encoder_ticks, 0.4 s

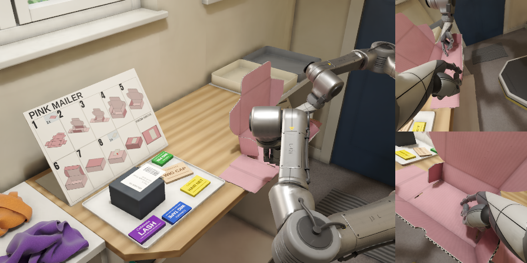R joints 79 63 -69 113 -102 64 -107, 541 -85 821, -21 29 -93, 98 11 -19, 0, tips 27 86 102, 31 118 131, 5 43 70, -11 41 63. L joints 63 77 -40 129 111 -73 -3, 488 212 889, -14 8 -99, -30 95 12, 0, tips 27 -85 102, 31 -119 131, 5 -43 69, -11 -40 63. Torso joints 508. Base. Camera 169 1100 1591, 48 -71 -52, -83 -56 0
2951,2761,1267,3339,882,2775,825,0,27,86,102,31,118,131,5,43,70,-11,41,63,2765,2928,1592,3520,3316,1219,2018,0,27,-85,102,31,-119,131,5,-43,69,-11,-40,63,508,0,0,2048

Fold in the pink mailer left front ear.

2949,2751,1259,3322,907,2788,809,0,28,85,102,26,103,135,6,43,70,-11,41,63,2710,2917,1569,3574,3205,1278,1957,0,27,-85,102,32,-119,131,6,-43,69,-10,-40,64,506,0,0,2048
